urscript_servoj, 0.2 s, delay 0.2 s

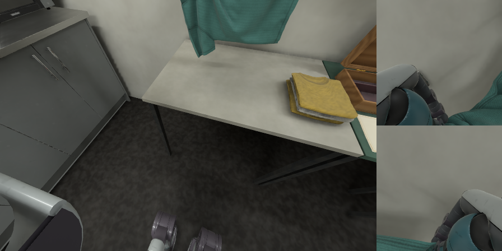R joints 155 29 -88 72 69 -82 51, 946 -144 484, 23 -5 -97, 96 -16 24, 0, tips 20 54 154, 28 69 156, 6 59 154. L joints 153 42 -88 84 76 -72 40, 909 202 434, 23 -2 -97, -97 8 -23, 0, tips 20 -48 154, 29 -65 155, 6 -62 154. Torso joints 277. Base. Head 17 57. Camera 246 21 413, 52 16 -84, 29 -96 0
servoj([2.7001, 0.5033, -1.5310, 1.2539, 1.1969, -1.4266, 0.8918]) # right
rq_move(255) # right
set_thumb([0.020, 0.054, 0.154]) # right
set_index([0.028, 0.069, 0.156]) # right
set_middle([0.006, 0.059, 0.154]) # right
servoj([2.6628, 0.7334, -1.5342, 1.4687, 1.3242, -1.2567, 0.7049]) # left
rq_move(255) # left
set_thumb([0.020, -0.048, 0.154]) # left
set_index([0.029, -0.065, 0.155]) # left
set_middle([0.006, -0.062, 0.154]) # left
set_torso([0.277])
set_base([0.000, 0.000, 0.0000])
set_head([0.2968, 0.9918])

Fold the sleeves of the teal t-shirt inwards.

servoj([2.7083, 0.4914, -1.5051, 1.2668, 1.1449, -1.4960, 0.9587]) # right
rq_move(254) # right
set_thumb([0.025, 0.088, 0.139]) # right
set_index([0.028, 0.044, 0.145]) # right
set_middle([0.007, 0.052, 0.149]) # right
servoj([2.6827, 0.6952, -1.5645, 1.4088, 1.2732, -1.2588, 0.7607]) # left
set_thumb([0.025, -0.085, 0.139]) # left
set_index([0.029, -0.041, 0.145]) # left
set_middle([0.007, -0.052, 0.149]) # left
